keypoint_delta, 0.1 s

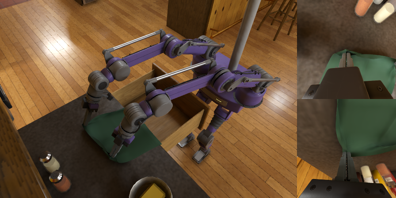R -292 852 563, -36 88 -29, 44 -12 -89, 2. L -142 850 401, -42 88 -24, -81 -24 54, 2. Camera 1149, 1 77 64, 100 -1 0

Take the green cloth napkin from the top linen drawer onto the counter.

R484518487477480475474480484 L491513490487488486479487491
